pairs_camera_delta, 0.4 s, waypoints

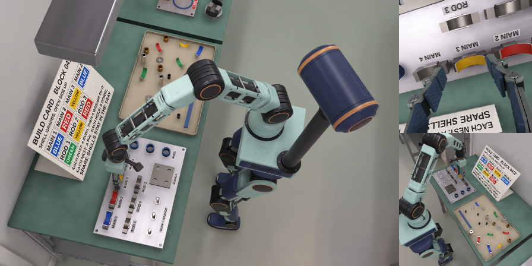R -291 147 1612, -10 42 90, -20 88 -43, 67. Base. Camera 1641, 10 -42 -90

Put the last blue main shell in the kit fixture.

position x=+67 y=-123 z=+58 rotation rx=-0.2 ry=+1.3 rz=+3.3 | base forward=+0 left=+0 turn_left=+0.0
